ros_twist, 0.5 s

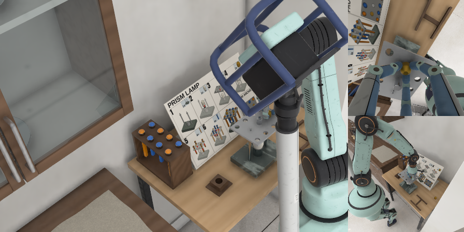R 348 -138 978, 0 0 -100, -100 -1 0, 20, tips 0 -17 146, 15 9 146, -16 10 146. Base. Camera -539 819 2231, 61 -38 -70, -59 -80 -9

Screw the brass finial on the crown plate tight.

twist: {linear: {x: 0.000, y: 0.000, z: 0.016}, angular: {x: -0.01, y: 0.00, z: 1.43}}
gripper: {position: 0.029}
thumb: {thumb_x: -0.001, thumb_y: -0.018, thumb_z: 0.003}
index: {index_x: 0.019, index_y: 0.008, index_z: 0.004}
middle: {middle_x: -0.019, middle_y: 0.011, middle_z: 0.005}
cmd_vel: {linear: {x: 0.000, y: 0.000}, angular: {z: 0.000}}
